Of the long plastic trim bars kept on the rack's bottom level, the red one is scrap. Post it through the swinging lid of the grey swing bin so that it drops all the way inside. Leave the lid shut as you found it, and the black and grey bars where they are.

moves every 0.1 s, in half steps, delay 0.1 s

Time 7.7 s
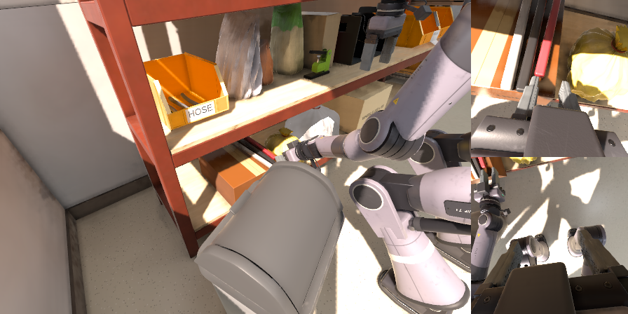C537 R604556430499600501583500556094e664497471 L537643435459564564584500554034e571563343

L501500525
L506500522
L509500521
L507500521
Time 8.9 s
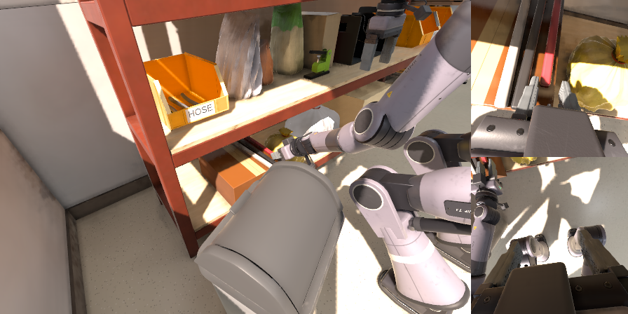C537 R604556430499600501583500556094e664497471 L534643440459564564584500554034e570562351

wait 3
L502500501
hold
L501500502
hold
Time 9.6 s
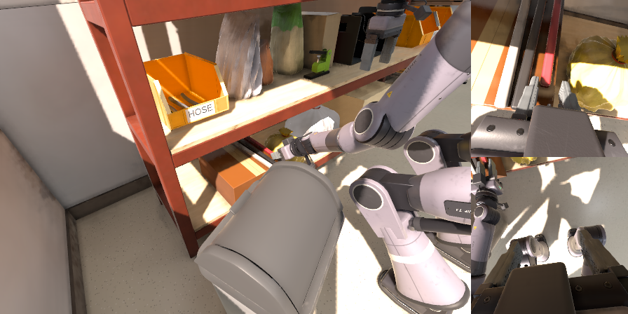C537 R604556430499600501583500556094e664497471 L534643440459564564584500554034e570562351

hold
L492500512
L483502526500502500500
L479500534
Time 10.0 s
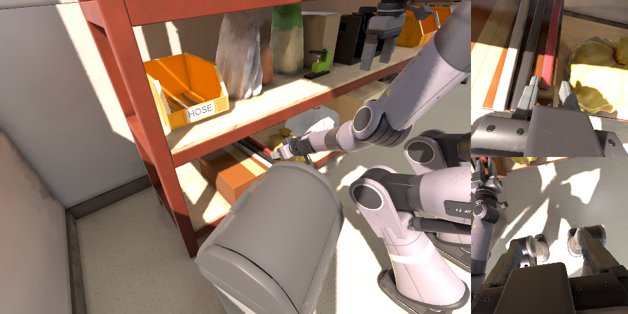C537 R604556430499600501583500556094e664497471 L533643442459564565584500554034e570562352

L482502528
L491502518
hold
hold
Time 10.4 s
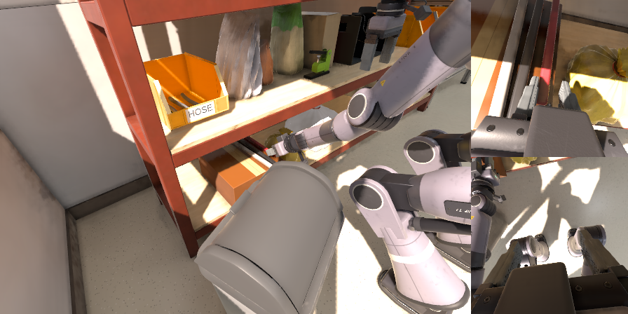C537 R604556430499600501583500556094e664497471 L530643447459564565584500554034e571558362

L500500500500500500466
hold
hold
hold
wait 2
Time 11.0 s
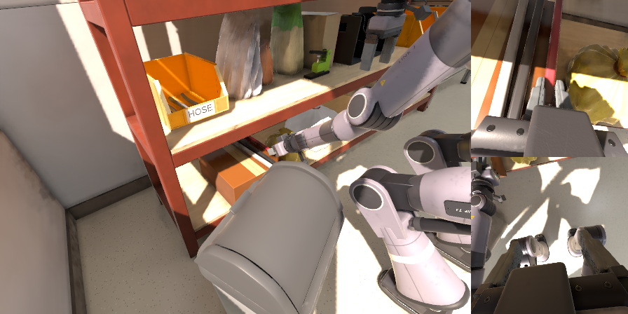C537 R604556430499600501583500556094e664497471 L530643447459564565584500554017e571558363

hold
hold
L508492492
L517484482498502501500
L523482475496504501500
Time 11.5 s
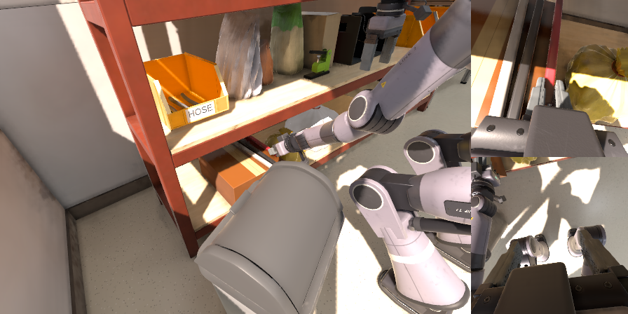C537 R604556430499600500583500556094e664497471 L531642446459564564584500554017e571559361

L527470470491510502500
L534456459484518504500
L533448449479524503500e423474423
L519444445474526503500e411458437
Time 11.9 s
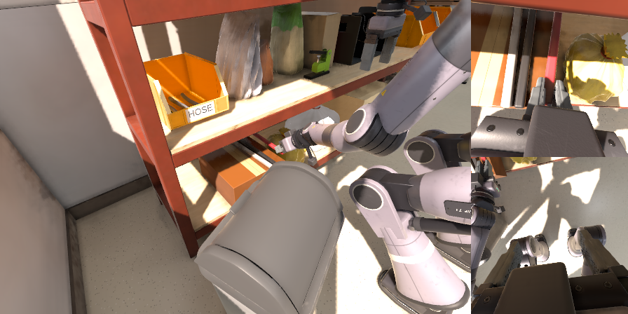C537 R604556430499600500583500556094e664497471 L538635438464569562589506545017e563560345

L499440442472526503500
L483436440472528503500
L469434438472528503500
L460434435472528503500
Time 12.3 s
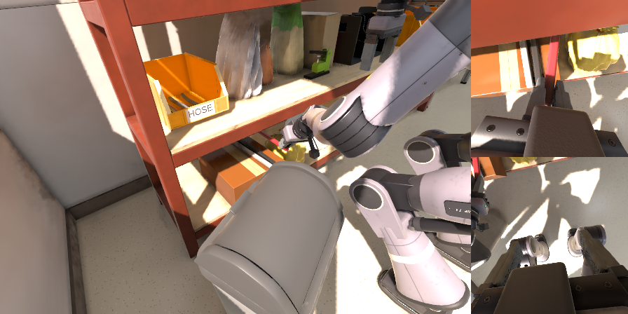C537 R604556430499600500583500556094e664497471 L537622425474581553596516524017e545550332

L451432435472528503500
L445430433472526505500
L442428432474526505500
L438430431474528503500
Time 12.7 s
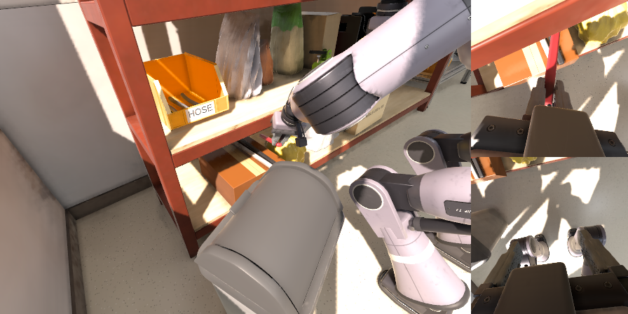C537 R604556430499600500583500556094e664497471 L526606408481591538598521498017e529528322

L435430433474528503500
L433430434476526504500
L431432434476526504500
L431434434476528504500
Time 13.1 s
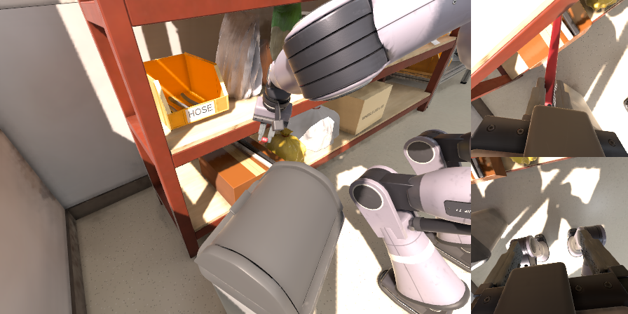C537 R604556430499600501583500556094e664497471 L515594395485596526595521477017e525517316

L431434432476528504500
L432434430479528503500
L431436432479528503500
L431436432476528504500
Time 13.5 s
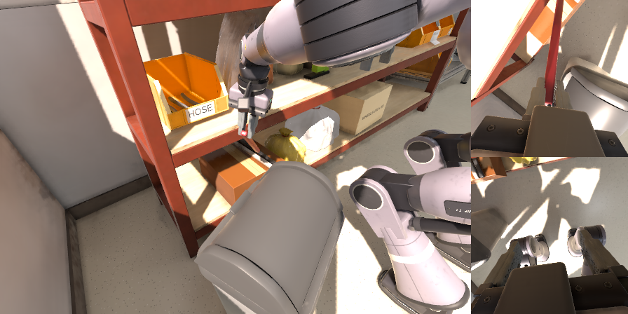C537 R604556430499600501583500556094e664497471 L501580381487598512587517454017e524505308

L431438432476530504500
L432436430477530502500
L432438430477530502500
L429438431479532503500
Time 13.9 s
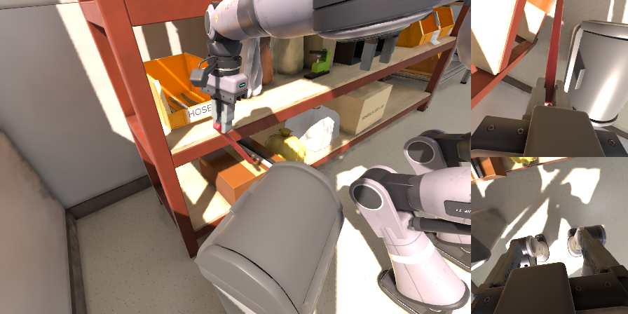C537 R604556430499600501583500556094e664497471 L486566366487599498575509434017e525500304

L431438432479532503500
L434438430477532502500
L433440432477532502500
L435444435479532503500
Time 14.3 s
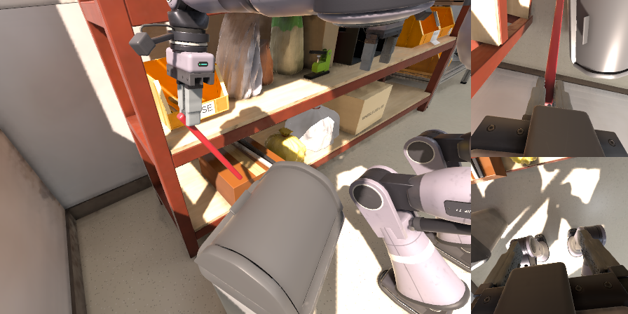C537 R604556430499600501583500556094e664497471 L471553351484598486557498418017e525497303

L438444438479532503500
L440446438479532501500
L450454449484528500500
L463466461487522501500
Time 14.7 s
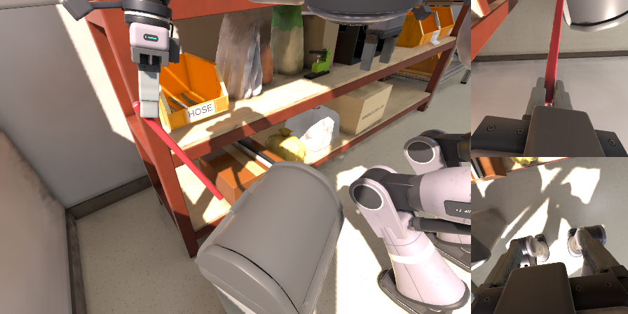C537 R604556430499600501583500556094e664497471 L458541338479595476537485408017e525496305

L477480477491514502500
L490492491496506501500
L497498497
hold
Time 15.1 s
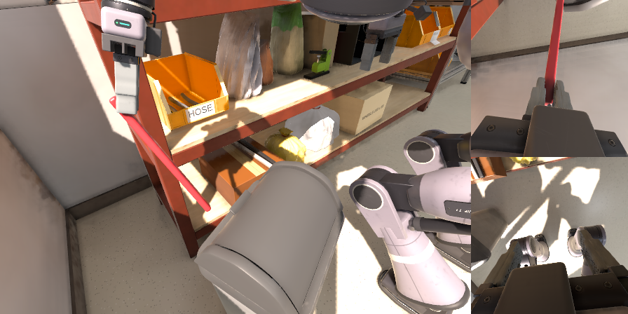C537 R604556430499600501583500556094e664497471 L454537334476593473529480406017e524496306

L500500500
L504510499
L511530497
L519546493
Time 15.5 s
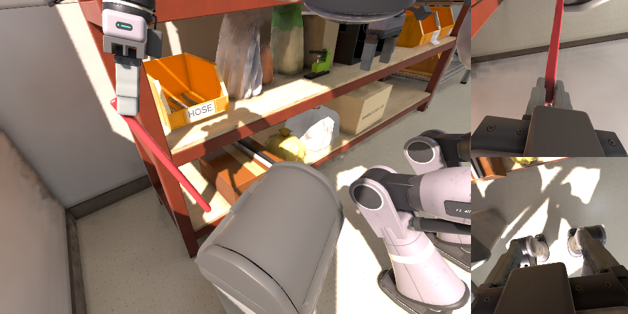C537 R604556430499600501583500556094e664497471 L455539334476593473529480406017e524496306

L521556491
L521556491
L521550493
L522546496
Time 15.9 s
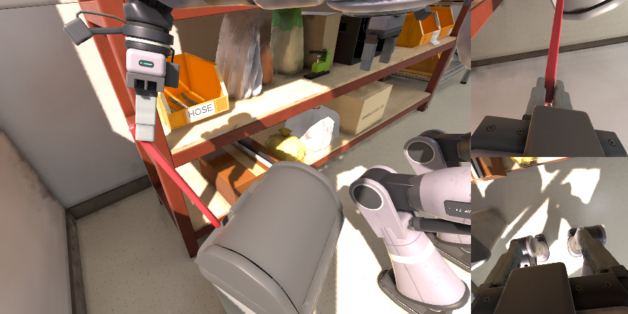C537 R604556430499600500583500556094e664497471 L459552332476593473529480406017e527495300

L522546496
L521546497
L519544497
L524552496
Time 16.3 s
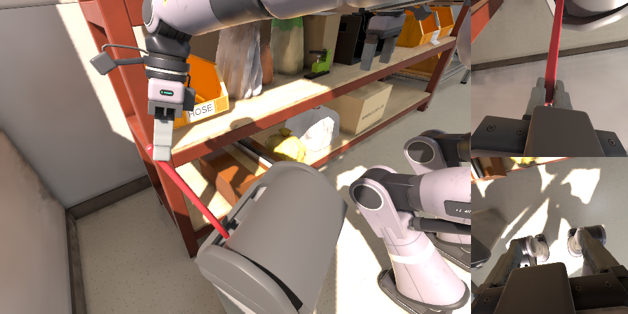C537 R604556430499600500583500556094e664497471 L463560331476593473529481406017e528494298

L530564496
L535576495498502499500
L539584494
L541588494
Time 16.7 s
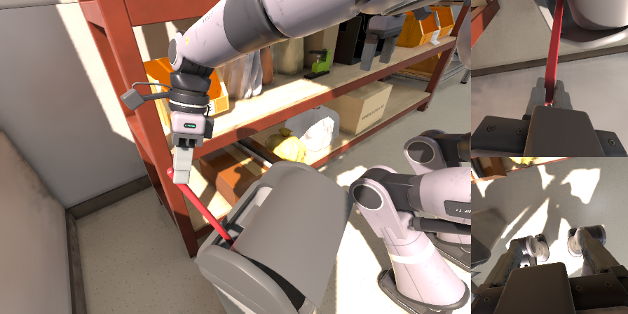C537 R604556430499600501583500556094e664497471 L470575330475593473529480406017e528494297

L541590494
L541590494
L541588494
L536578495
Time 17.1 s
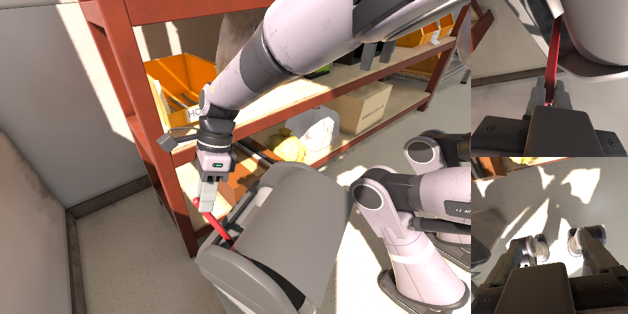C537 R604556430499600501583500556094e664497471 L478594329476593473529480406017e528498299

L530564496e493522517
L519540497
L506516500
hold
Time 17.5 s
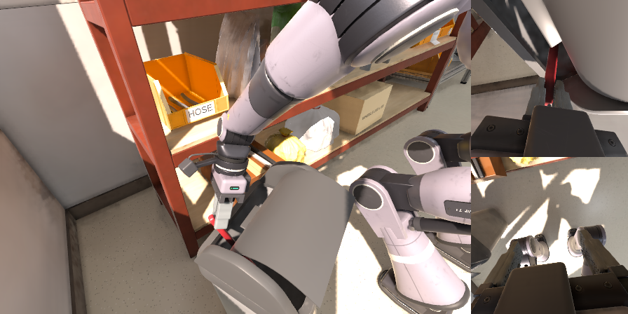C537 R604556430499600501583500556094e664497471 L484605328476593473529480406017e527503302

hold
hold
hold
L500500500500500500523
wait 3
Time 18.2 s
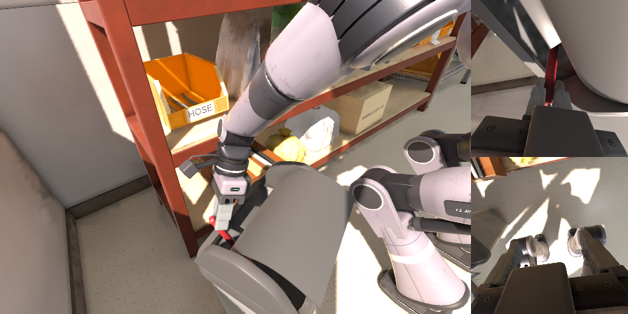C537 R604556430499600501583500556094e664497471 L484606328476593473529480406021e527503302

hold
hold
hold
hold
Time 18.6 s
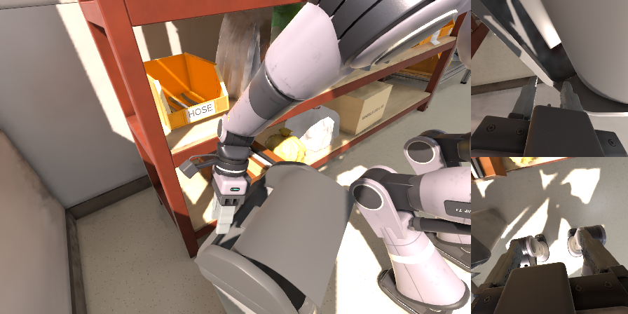C537 R604556430499600501583500556094e664497471 L484606328476593473529480406040e527503302

hold
hold
L494478500
L490454499
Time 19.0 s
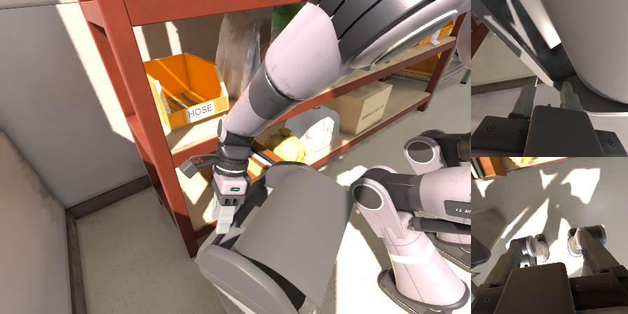C537 R604556430499600501583500556094e664497471 L484604328476593473528480406040e527503301

L499432489
L517424476500500500460
L542432460
L565452449499498498500
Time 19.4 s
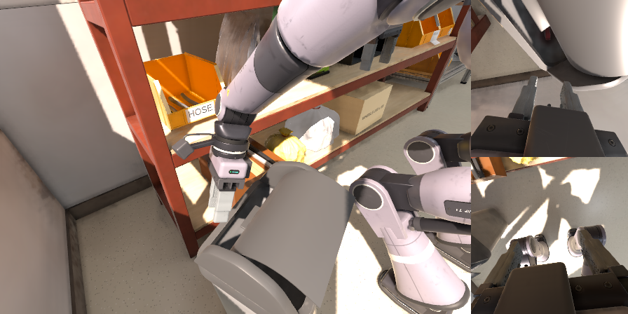C537 R604556430499600501583500556094e664497471 L485591324476593473529480406040e529495296

L580470443
L584478442499500496500
L587484441497500495500
L584486442497498495500
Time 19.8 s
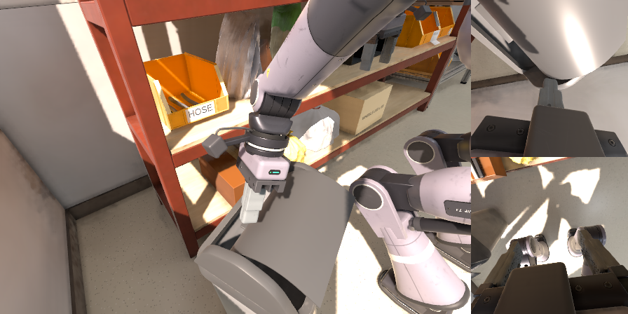C537 R604556430499600500583500556094e664497471 L502584312477593472529479407000e537480287

L576488448497498495500e535458478
L563494457497498495500
L538510475
L513528489
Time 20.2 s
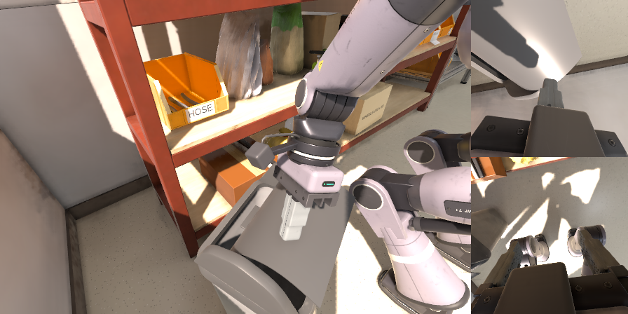C537 R604556430499600501583500556094e664497471 L517582302481593470530476407000e543471283

L501536498
L500536500
L499534502
L499534502
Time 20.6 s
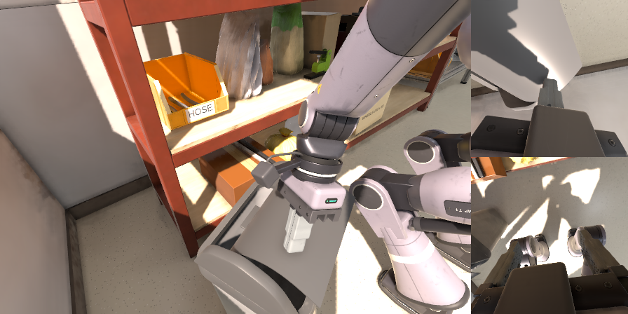C537 R604556430499600501583500556094e664497471 L518590302481593470530476408000e539476285

L500532500
L500530500
L500518500
hold
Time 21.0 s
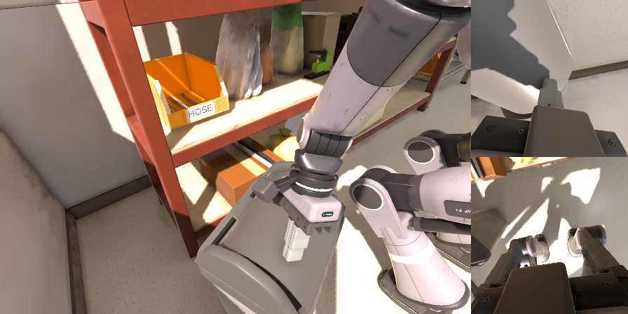C537 R604556430499600501583500556094e664497471 L518596302481593470530476408000e537481287

hold
L500510500
L499518502
L500514500
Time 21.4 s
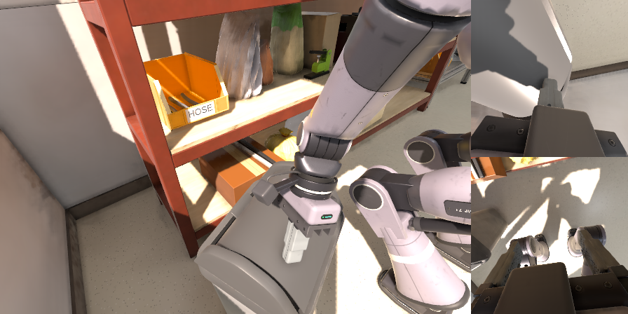C537 R604556430499600501583500556094e664497471 L518597302481593470530476408000e536481287

L500500500
L501476498
L500452500
L500426500
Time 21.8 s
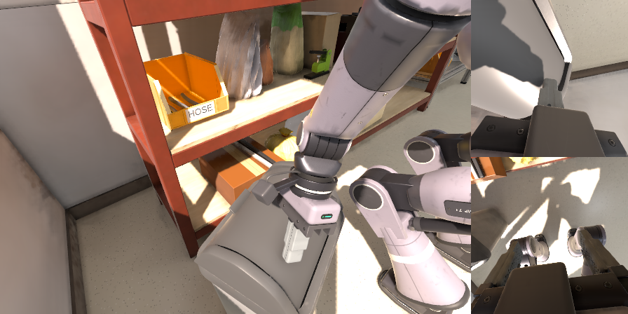C537 R604556430499600501583500556094e664497471 L518594302481593470530476408000e538479286

L500408500500500500540e548434476
L501402498e556430476
L501406498e557434482
L501424498e549446488
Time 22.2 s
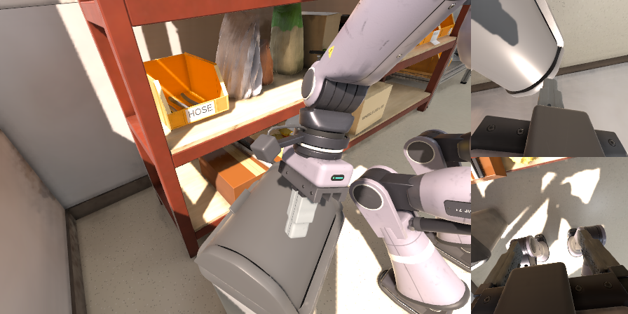C537 R604556430499600501583500556094e664497471 L518576302481593470530476408000e546468283

L500444500
L498472499
L500490500
hold
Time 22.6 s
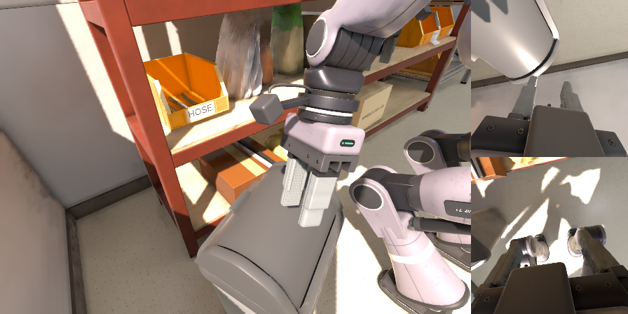C537 R604556430499600500583500556094e664497471 L518566302481593470530476407040e554459281

hold
hold
hold
hold
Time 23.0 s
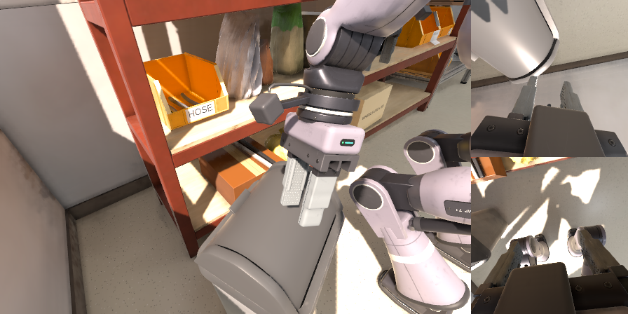C537 R604556430499600501583500556094e664497471 L518566302481593470530476407040e554459281

hold
hold
hold
hold
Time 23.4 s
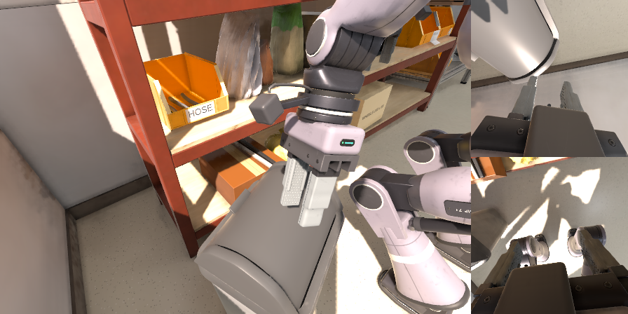C537 R604556430499600501583500556094e664497471 L518566302481593470530476407040e554459281

done
